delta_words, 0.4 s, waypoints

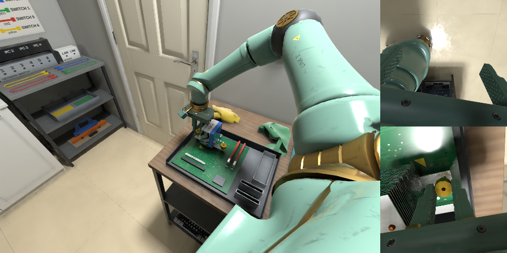R 35 484 499, 0 100 0, -83 0 55, 22. L -487 348 -322, -1 100 0, -69 -1 73, 110. Base. Head -43 43. Camera 566, 0 68 73, 100 0 0

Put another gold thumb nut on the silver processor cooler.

R right 1 down 1 away 1 tipaway 0 close 22 L right 0 B500500500
